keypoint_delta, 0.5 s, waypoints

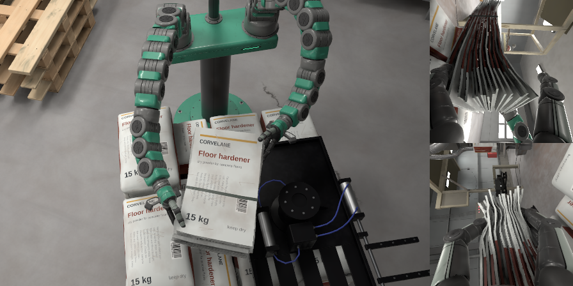R -93 1301 508, 48 12 -87, -7 99 10, 34, tips 0 -21 143, 12 29 147, -12 32 145. L 176 1271 794, -64 -1 -77, 0 -100 1, 126, tips 0 74 146, 12 -86 140, -12 -99 130. Camera 2250, 1 84 54, 100 -1 0

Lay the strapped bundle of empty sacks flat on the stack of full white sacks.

R387496525504517505506487503t500526488i500470489m500469492 L377498536504558496504447499t500454504i500541512m500537517
